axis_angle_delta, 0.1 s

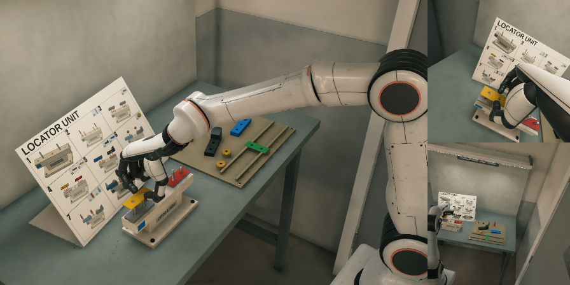R 644 227 118, -3 16 -99, 99 13 -1, 12, tips 26 42 155, 25 87 157, 9 63 93, -15 59 83, -31 58 75. Camera -33 748 882, 52 -62 -58, -76 -65 0

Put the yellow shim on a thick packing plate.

position: 0.0 0.0 -0.2; rotation: -0.27 0.30 0.91 0.6; gripper: 0.0; thumb: 0.1 1.0 -0.4; index: 0.1 -0.8 -0.3; middle: 0.0 0.0 0.0; ring: 0.0 0.0 0.0; little: 0.0 0.0 0.0
